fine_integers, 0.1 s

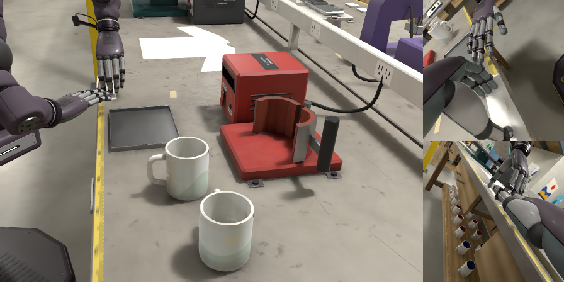R 351 223 844, -8 43 -90, -24 86 44, 31, tips 61 118 83, 27 158 112, 4 170 116, -18 162 111, -41 136 96. L 266 410 895, 0 0 -100, -69 73 0, 69, tips 15 1 140, 21 -84 141, 4 -84 141, -12 -85 136, -28 -88 121. Camera 1119 -381 1366, -45 74 -50, 84 54 3
35083,22328,84443,4037,-30108,-7055,3099,6120,11812,8294,2707,15774,11157,440,17049,11625,-1817,16158,11071,-4118,13582,9575,26589,41014,89525,-11641,29170,-50,6934,1498,57,14014,2097,-8383,14083,392,-8371,14068,-1201,-8520,13587,-2769,-8751,12109

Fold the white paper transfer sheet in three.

35241,21679,84762,4047,-30089,-7008,3150,6120,11809,8296,2709,15908,10999,442,17053,11618,-1815,16145,11086,-4118,13570,9588,26504,41041,89161,-11675,29179,-21,6966,1602,53,13914,2073,-8426,14127,373,-8504,14117,-1204,-8500,13585,-2773,-8777,12113
